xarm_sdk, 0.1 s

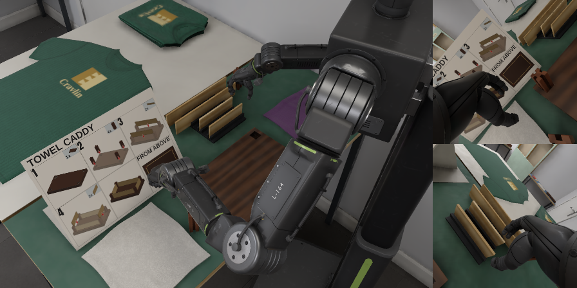R 448 -237 126, -3 0 -100, 100 -3 -3, 50, tips 13 8 104, 19 70 105, 6 71 105, -9 34 55, -18 33 50. L 457 223 132, 2 -1 -100, -89 46 -2, 49, tips 12 -8 104, 20 -70 105, 6 -70 105, -9 -34 55, -18 -33 50. Base. Camera 7 800 1106, 31 -60 -74, -89 -46 0
right.set_servo_cartesian([448.2, -237.3, 125.5, -178.1, -0.2, 88.5])
right.set_gripper_position(526)
right.move_thumb(12.8, 7.9, 104.4)
right.move_index(19.5, 70.4, 105.4)
right.move_middle(5.7, 70.5, 104.7)
right.move_ring(-8.6, 33.9, 55.3)
right.move_little(-17.6, 33.0, 50.0)
left.set_servo_cartesian([456.9, 223.1, 131.8, -178.9, 0.1, -117.2])
left.set_gripper_position(520)
left.move_thumb(12.3, -8.3, 104.3)
left.move_index(20.0, -70.2, 104.9)
left.move_middle(5.6, -70.2, 104.8)
left.move_ring(-8.6, -33.9, 55.4)
left.move_little(-18.1, -33.2, 50.0)
base.move(0.0, 0.0, 0.0)

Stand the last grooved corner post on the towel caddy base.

right.set_servo_cartesian([477.1, -292.6, 121.9, -178.7, 0.0, 87.8])
right.set_gripper_position(529)
right.move_thumb(12.9, 7.7, 104.4)
right.move_index(19.5, 70.6, 105.4)
right.move_middle(5.7, 70.7, 104.7)
right.move_ring(-8.7, 33.9, 54.4)
right.move_little(-18.2, 33.0, 49.6)
left.set_servo_cartesian([417.9, 228.3, 129.1, -179.2, -0.3, -128.7])
left.set_gripper_position(521)
left.move_thumb(12.4, -8.4, 104.3)
left.move_index(20.0, -70.4, 104.9)
left.move_middle(5.6, -70.3, 104.8)
left.move_ring(-8.7, -34.2, 55.3)
left.move_little(-17.4, -33.2, 49.4)
base.move(-0.2, 0.1, 0.0)
